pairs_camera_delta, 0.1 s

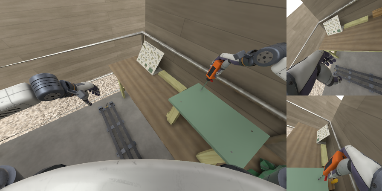R 412 -149 563, -16 47 87, -8 -88 46, 37, tips 9 11 127, 20 63 127, -3 64 134, -10 41 57, -22 41 52. L -274 17 531, 0 61 79, -27 76 -59, 54, tips 15 -13 125, 21 -81 126, 4 -82 125, -13 -81 122, -27 -84 109. Base. Head 0 52. Camera 845, 0 -62 -79

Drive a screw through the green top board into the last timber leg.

R: position x=+1 y=+6 z=+8 rotation rx=-0.3 ry=+0.1 rz=+0.3 grip=-15 thumb thumb_x=+3 thumb_y=+27 thumb_z=-1 index index_x=+0 index_y=-16 index_z=-4 middle middle_x=+4 middle_y=-15 middle_z=-5 ring ring_x=-1 ring_y=+0 ring_z=+0 little little_x=+0 little_y=+0 little_z=+0 | L: position x=+1 y=-1 z=+1 rotation rx=-0.1 ry=+0.0 rz=+0.0 grip=-1 thumb thumb_x=+1 thumb_y=+0 thumb_z=+0 index index_x=+1 index_y=+1 index_z=+0 ring ring_x=+0 ring_y=+0 ring_z=+0 little little_x=+0 little_y=+0 little_z=+0 | base forward=+0 left=+0 turn_left=+0.0 | head pan=-0.1 tilt=+0.0
